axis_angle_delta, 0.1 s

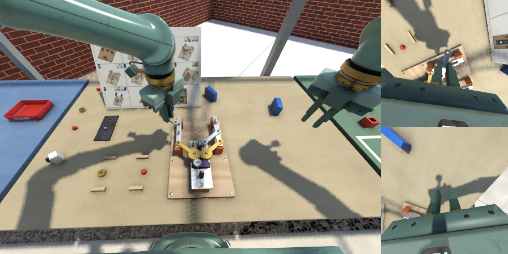R 423 -340 151, 0 0 -100, -76 -65 0, 19. L 477 62 118, 0 0 -100, 79 -61 0, 11. Base. Camera 182 -2 432, 62 -1 -78, -2 -100 0

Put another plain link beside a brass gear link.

right position: 0.0 0.0 0.0; rotation: 0.36 -0.93 0.08 0.1
left position: -2.9 -3.4 -0.2; rotation: -0.32 -0.02 -0.95 0.8; gripper: 0.0
base: 0.0 0.0 0.0
